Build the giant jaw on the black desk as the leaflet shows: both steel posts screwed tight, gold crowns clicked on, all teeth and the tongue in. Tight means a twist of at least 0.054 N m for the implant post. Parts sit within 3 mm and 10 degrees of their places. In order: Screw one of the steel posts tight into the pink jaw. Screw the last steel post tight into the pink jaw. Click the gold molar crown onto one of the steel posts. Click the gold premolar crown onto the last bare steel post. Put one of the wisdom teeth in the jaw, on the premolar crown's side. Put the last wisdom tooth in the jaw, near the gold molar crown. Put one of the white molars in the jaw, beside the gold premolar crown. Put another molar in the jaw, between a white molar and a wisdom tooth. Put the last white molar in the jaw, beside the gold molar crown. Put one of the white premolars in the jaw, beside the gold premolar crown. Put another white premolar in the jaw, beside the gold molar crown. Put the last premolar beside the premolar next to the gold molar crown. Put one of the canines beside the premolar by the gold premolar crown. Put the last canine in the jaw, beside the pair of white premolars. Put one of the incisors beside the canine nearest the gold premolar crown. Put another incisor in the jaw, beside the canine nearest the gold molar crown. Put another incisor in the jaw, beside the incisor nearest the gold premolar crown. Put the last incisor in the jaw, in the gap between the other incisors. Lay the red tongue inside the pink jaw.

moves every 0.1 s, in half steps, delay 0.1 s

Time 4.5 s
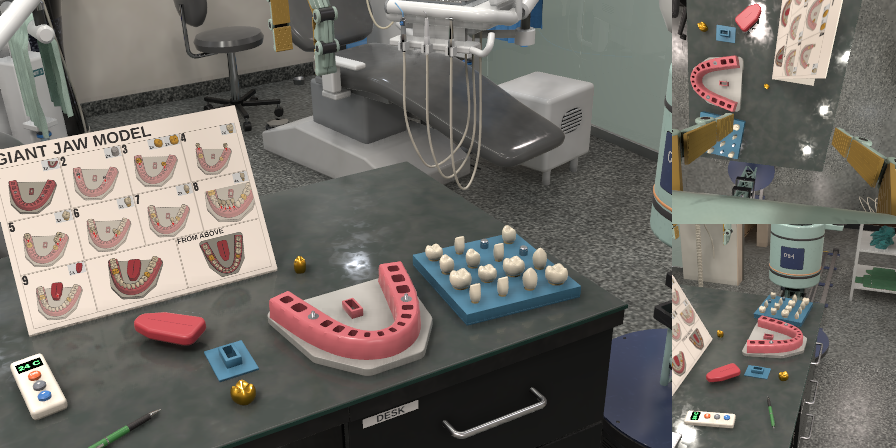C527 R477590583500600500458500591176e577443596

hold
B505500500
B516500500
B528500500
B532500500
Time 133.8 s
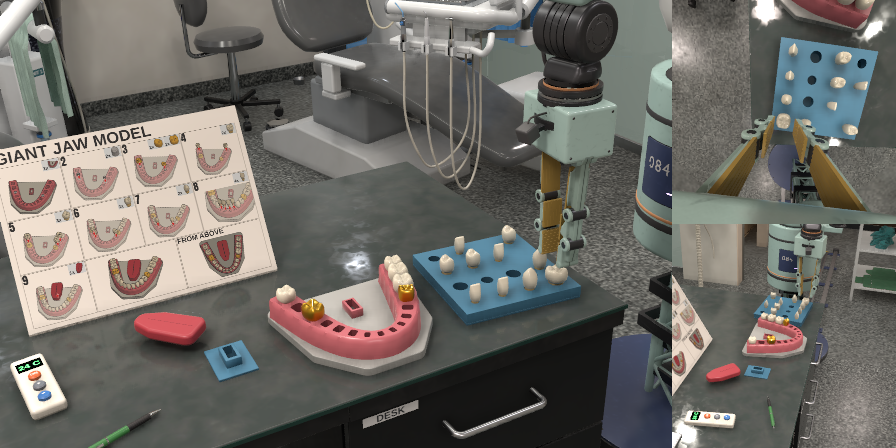C527 R574654526500600500468500595038e582452532

R500498500500500500500
R500500500
hold
R500512500
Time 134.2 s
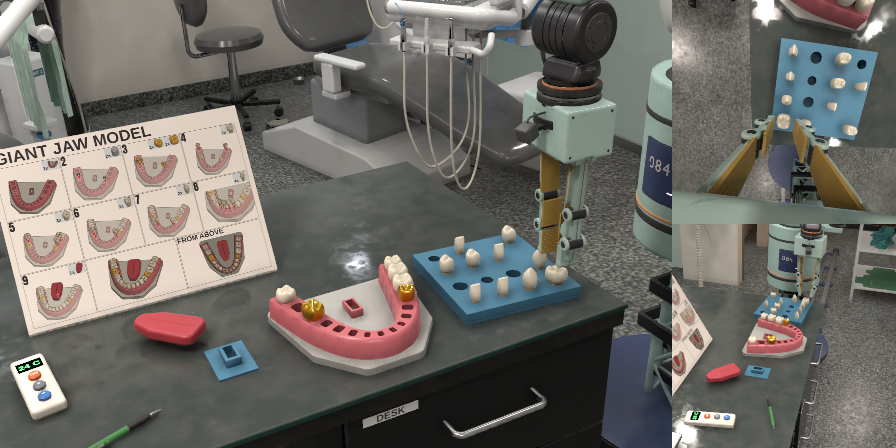C527 R574654526500600500468500595038e583452532

R500538500
R500554500
R500542500
R502516501
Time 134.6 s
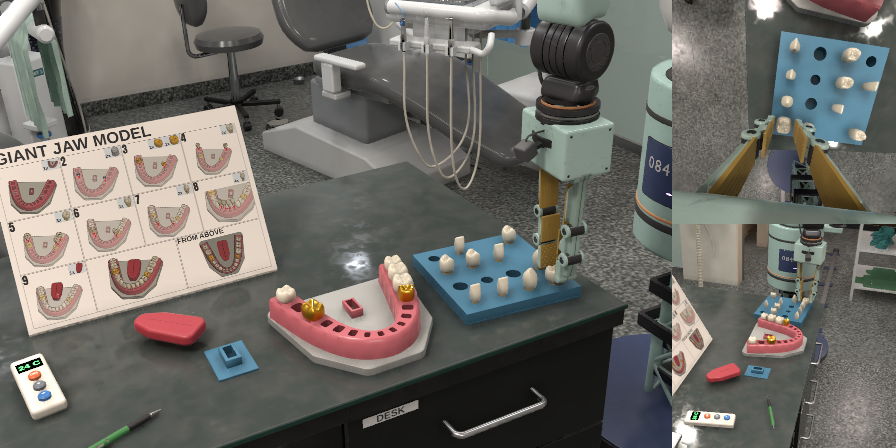C527 R574662525500600501468500595038e578458528

R500502500
hold
R500500500
hold
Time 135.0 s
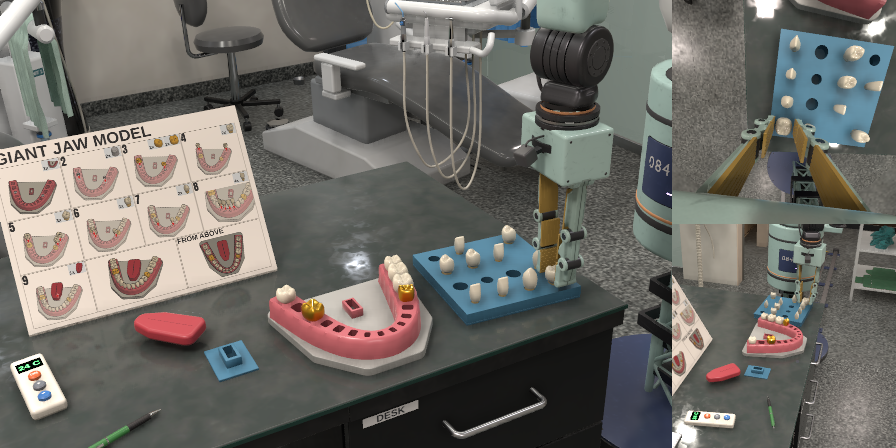C527 R574663526500600500468500595038e576460527

R500500500500500500462
hold
R500500500
hold
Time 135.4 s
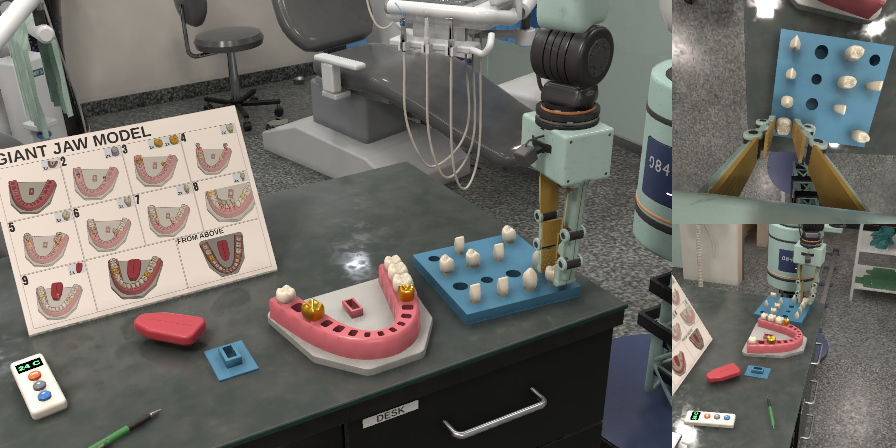C527 R574663526500600500468500595030e576460527

hold
hold
R500484500
R500448500
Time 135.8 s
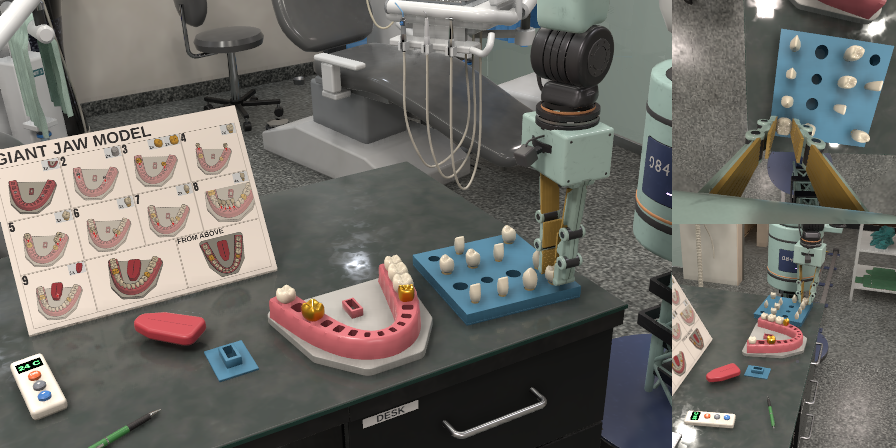C527 R574663525500600500468500595029e576460527

R492418498500504500500
R469418493500518500500
R441438490501528498500
R415462485502532499500
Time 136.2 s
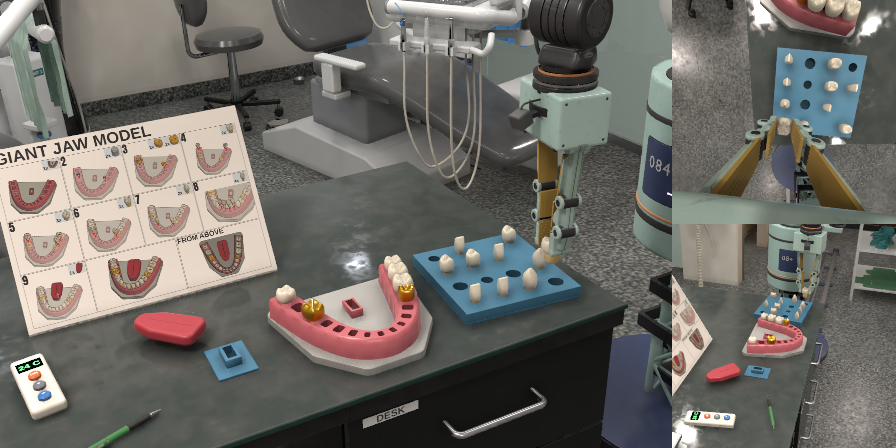C527 R570648525499600499476500597029e585448536

R399478482501534498500
R391492480500534500500
R391496480499534502500
R391500480500534506500
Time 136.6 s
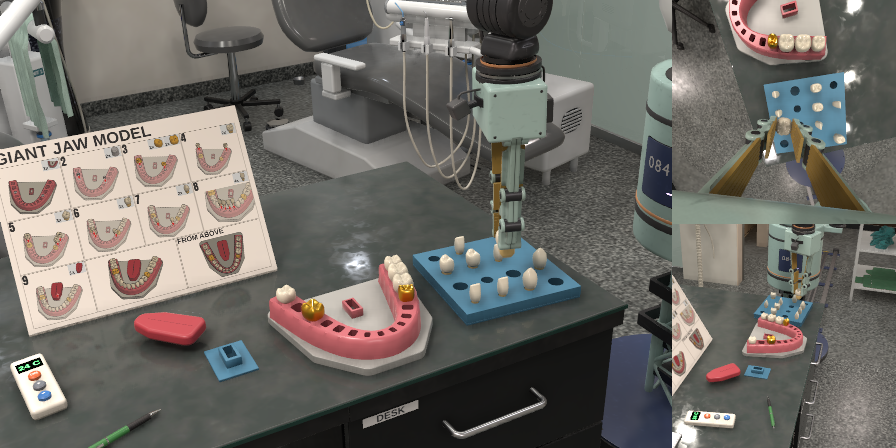C527 R550643521503600500499500600029e581447543

R393502481500534506500
R393502480501532504500
R393500481499532504500
R393502481499532504500
